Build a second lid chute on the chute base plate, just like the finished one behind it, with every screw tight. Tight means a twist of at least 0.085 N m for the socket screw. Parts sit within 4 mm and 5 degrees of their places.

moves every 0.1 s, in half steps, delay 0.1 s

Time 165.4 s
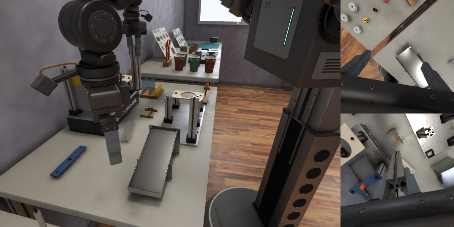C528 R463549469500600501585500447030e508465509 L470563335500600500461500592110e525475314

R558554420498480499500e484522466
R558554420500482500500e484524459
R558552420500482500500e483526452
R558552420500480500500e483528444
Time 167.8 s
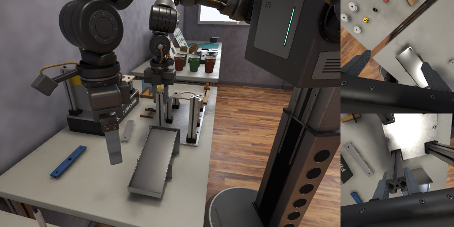C528 R490585430500600500597500476030e499486483 L470563335500600500462500592110e525475314

R502502501500500500528
hold
hold
hold
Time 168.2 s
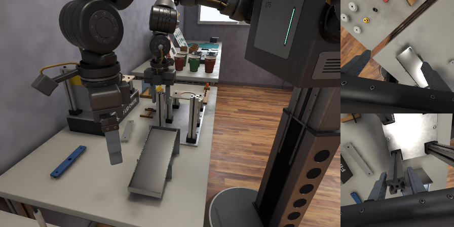C528 R490585431500600500597500476050e499486484 L470563335500600500462500592110e525475314

hold
hold
R500488500 L502502504500504500500
R500470500 L504506512500512500500
R500444500e510454506 L508510521500524500500
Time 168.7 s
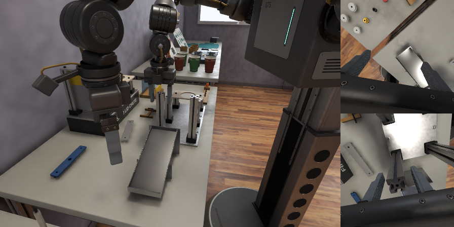C528 R490584431500600500597500476058e499486484 L470564335500600500463500593110e525475314

R502418501 L512516534500534500500
R501414510500500500468 L517522544500546500500
R499430523 L521528553500558500500e491512511
R497456543500500500500 L522534566500572500500e487520513
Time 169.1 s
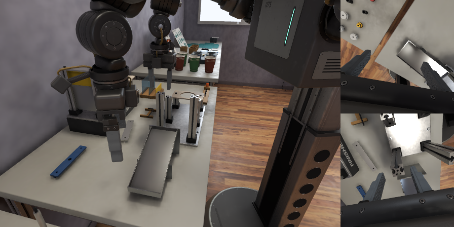C528 R490568432500600500597500476048e502475486 L473567343501600500490500600110e524475316

R494486565 L526540575500582500500e482516524
R493508586 L527542584500588500500
R491518601 L530544588500592500500
R492522609e511508590 L531544589503594499500
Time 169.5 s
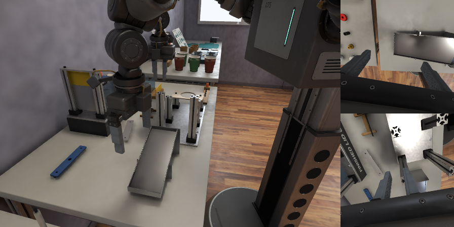C528 R489566446500600500597500476026e503471498 L478576358500600499548500588110e520478321

R492524609 L531544586503594499500
R494524607 L531544581500592500500
R494524607 L531544581500590500500e475528558
R492524609 L527538577502582501500e478532553
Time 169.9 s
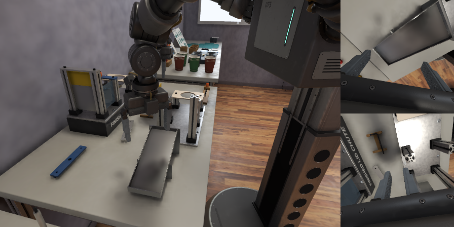C528 R487571468500600500597500476026e506474518 L484585376500600499592500538110e515481333

R492524609 L524534570503574499500
R492524606e534518576 L520528555500562500500
R492524606 L517524544500548500500
R492524606e541534578 L513518532500536500500
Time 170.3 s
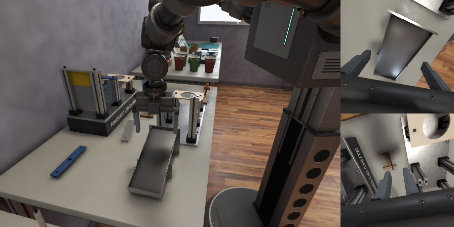C528 R486576491500600500597500476026e513478536 L489592389500600500599500489110e511486343

R494524607e543538575 L508516521500524500500
R492526609e544530566 L504510512502512501500
R492526609 L502506504
R494524607
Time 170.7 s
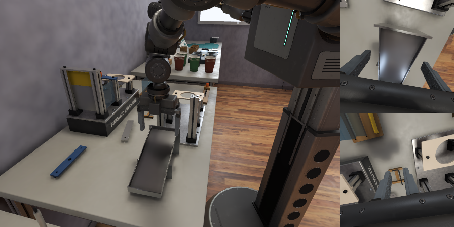C528 R484581513500600499597499476026e522485551 L490595393500600500597500474110e510487349

R492522606e541534547 L501500498500500500500
R491524608
R492530609
R494538596
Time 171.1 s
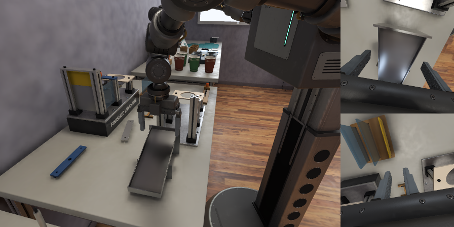C528 R483586536500600499597499476026e530491561 L491595393500600500597500474110e510487348

R496550573e512538515
R496562547e501544506
R498570525e494546498
R499566509e492542497
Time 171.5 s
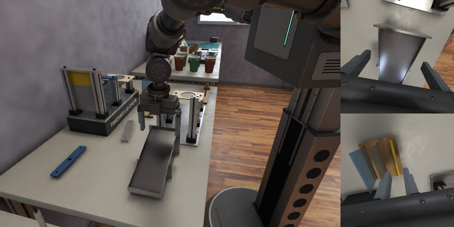C528 R482598550501600500597499476026e534498564 L491595393500600500597500474110e510487348

R499552502e493536496
R500534500
hold
hold
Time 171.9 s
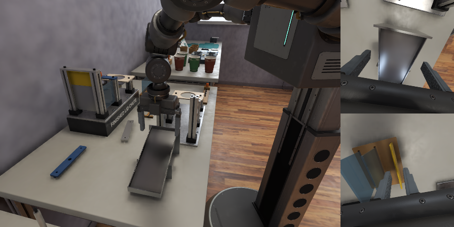C528 R482607550500600500597500476026e532506563 L490595393500600500597500474110e510487348

R501500498
hold
R500510500 L500508500
R498528499 L500524500500496500500
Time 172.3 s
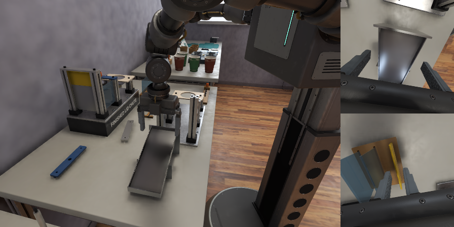C528 R482608550500600500597500476026e532506563 L491595393500600500597500474110e510487348

R498540499 L501542498498494499500
R498542499 L501552498
R498532499500500500474 L500552500
L500544500e496550495
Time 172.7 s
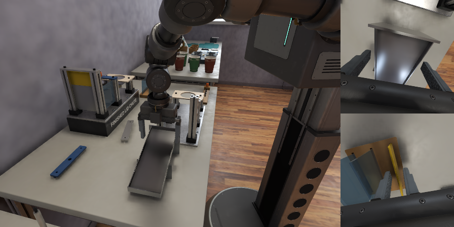C528 R481615550500600500597500476026e530510562 L491604393501600499597499477110e509493350

L500528500502500501500e499544487
L501512498e500524488
Le500504496
hold
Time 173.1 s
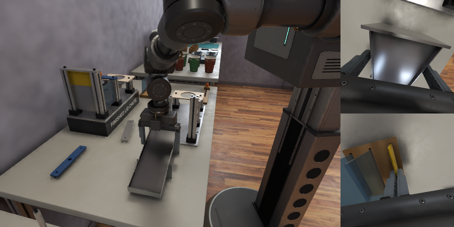C528 R481616550500600500597500476003e530511561 L491609393500600500597500477110e509501348

L500498500500500500460
L500500500500500500460
L501500498500500500460
L501500498500500500460
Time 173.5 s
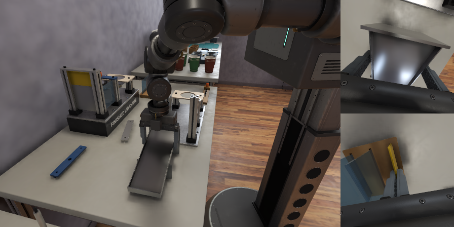C528 R481616550500600500597500476003e530511561 L491609393500600500597500477099e509501348

R500500500 L500500500500500500490
L500500500500500500490
L500500500500500500490
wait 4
L500480500
L502456501500496500500
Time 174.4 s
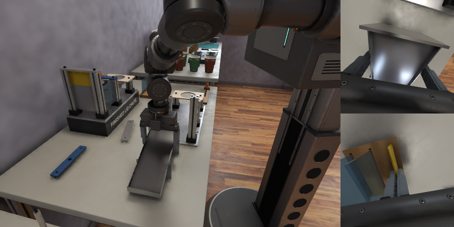C528 R481617550500600500597500476003e530511561 L491609393500600500597500477099e509501348

L504426505500486500500
L510406511500476500500
L515404517500466500500
L518410521498456499500
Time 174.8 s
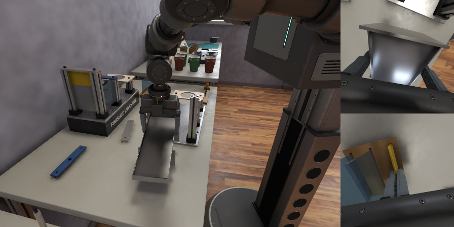C528 R481617550500600500597500476003e530511561 L492593395500600501599500489099e510492346

L518420523498452499500
L518424523499452502500e508452510
L518428523499452502500e510450511
L518426523500452500500
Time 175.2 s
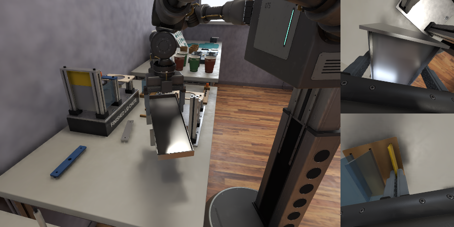C528 R481616550500600500597500476003e530511561 L495577399500600500597500524099e512482346

L518428523500452500500
L516426524500452500500
L516432524498452499500e514456516
L516438524498452499500e518446523
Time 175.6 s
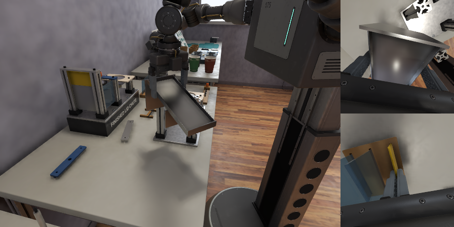C528 R481617550500600500597500476003e530511561 L499563404500600501583499556099e514473348

L514450526500452500500e517454522
L513460525500452500500e510472521
L513472525500452500500e504488519
L511480524500452500500e507482523
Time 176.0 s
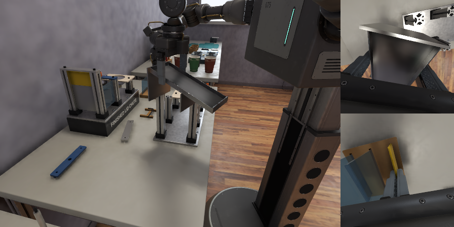C528 R481617550500600500597500476003e530511561 L502553410500600500558499582099e517465352

L511488524500452500500e509478527
L513492525498452499500e506486528
L513496525498454499500e500500526
L512496526498454499500e497506524
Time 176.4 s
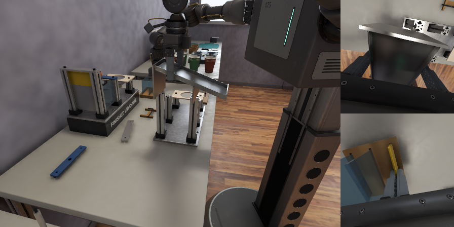C528 R481617550500600500597500476003e530511561 L504551415500600500526500597099e518462357

L510496525500452500500e495508523
L510498525500452500500e498504522
L510498525500452500500e506490528
L510498525498452499500e508488529
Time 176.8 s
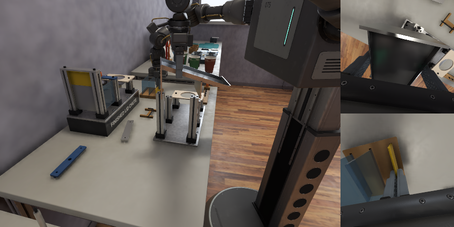C528 R481617550500600500597500476003e530511561 L506551420500600500491500600099e517463361

L509496527498452499500e503496528
L508496529500452500500e499504523
L506496528501452498500e498508522
L507498526501452498500e498510522
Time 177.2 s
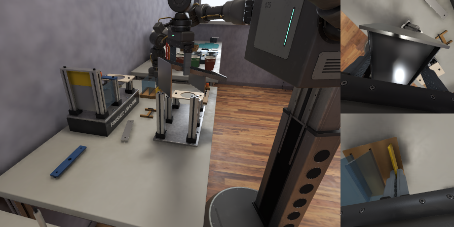C528 R481617550500600500597500476003e530511561 L508551426500600500457500590099e518463367

L507498526500454500500e501502524
L506498528500454500500e508490529
L503494528500452500500e508492529
L505496529500452500500e504502527
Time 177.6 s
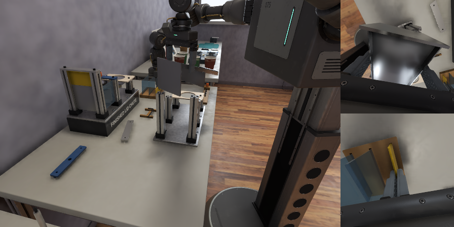C528 R481617550500600500597500476003e530511561 L508551432500600500428500570099e518463373

L503496528501452498500e501508524
L503498528501452498500e499510523
L503498525501456498500e504502524
L505500522500462500500e509492523
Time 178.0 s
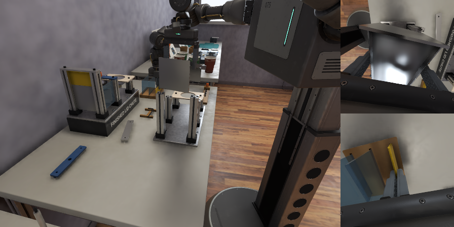C528 R481617550500600500597500476003e530511561 L509551438501600500409501540099e519464378

L503504514502474501500e506494516
L504510509502486501500
hold
hold
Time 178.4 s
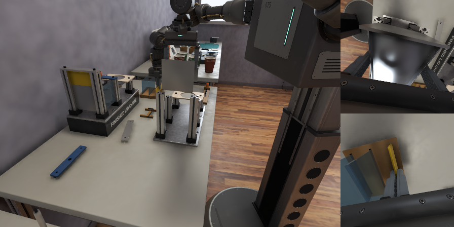C528 R481617550500600500597500476003e530511561 L510553441500600500403500525099e520464382

hold
L501498498500498500500
hold
hold
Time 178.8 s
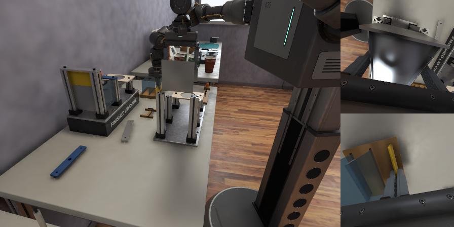C528 R481617550500600500597500476003e530511561 L509553440500600500403500524099e520464382

L502504501503502499500
L502510501
L503514499503500499500
L501512498
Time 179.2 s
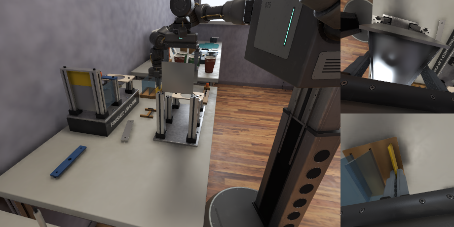C528 R481617550500600500597500476003e530511561 L509555441501600501403500524099e519466382

hold
L500500500
hold
hold
L503510499
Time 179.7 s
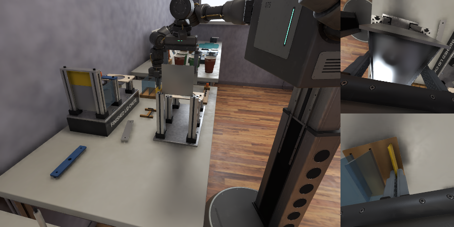C528 R481617550500600500597500476003e530511561 L509557441500600501403500524099e518467382

L503526499
L501538498
L499542497
L501546498
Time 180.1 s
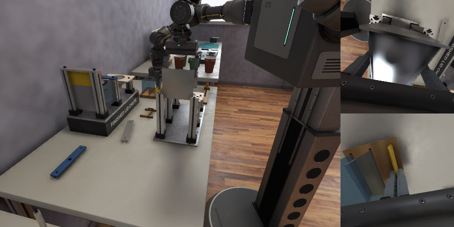C528 R481617550500600500597500476003e530511561 L510562441500600501403500524099e517470382

L503544499
L502534501
L502524501
L500516500
